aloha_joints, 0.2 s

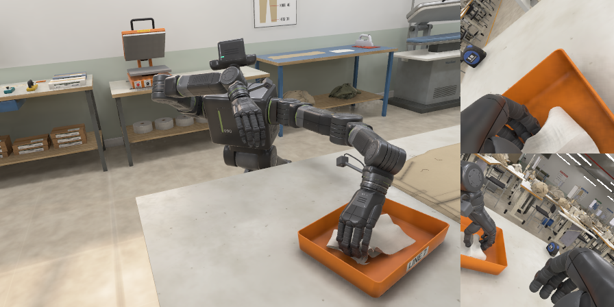R joints 130 -7 -86 75 -111 59 -119, 530 258 1052, 25 27 -93, 76 54 36, 36, tips 15 21 124, 21 72 126, 4 73 125, -13 74 121, -28 75 109. L joints 110 52 -88 32 111 -67 -49, 670 546 868, 5 6 -100, -91 42 -2, 24, tips 16 -31 123, 21 -70 124, 4 -71 125, -12 -70 122, -28 -72 109. Torso joints 141. Camera 1380 584 1407, -83 -41 -39, -42 91 -6
[1.912, 0.901, -1.537, 0.558, 1.934, -1.174, -0.864, 0.25, 0.016, -0.031, 0.123, 0.021, -0.070, 0.124, 0.004, -0.071, 0.125, -0.012, -0.070, 0.122, -0.028, -0.072, 0.109, 2.263, -0.128, -1.495, 1.310, -1.931, 1.022, -2.069, 0.38, 0.015, 0.021, 0.124, 0.021, 0.072, 0.126, 0.004, 0.073, 0.125, -0.013, 0.074, 0.121, -0.028, 0.075, 0.109, 0.141]

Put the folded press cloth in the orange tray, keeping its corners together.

[1.910, 0.888, -1.535, 0.541, 1.933, -1.174, -0.868, 0.28, 0.016, -0.027, 0.124, 0.021, -0.070, 0.125, 0.004, -0.070, 0.125, -0.012, -0.066, 0.122, -0.028, -0.068, 0.109, 2.264, -0.129, -1.495, 1.309, -1.931, 1.021, -2.069, 0.38, 0.015, 0.021, 0.124, 0.021, 0.073, 0.125, 0.004, 0.073, 0.125, -0.013, 0.074, 0.121, -0.028, 0.075, 0.109, 0.141]
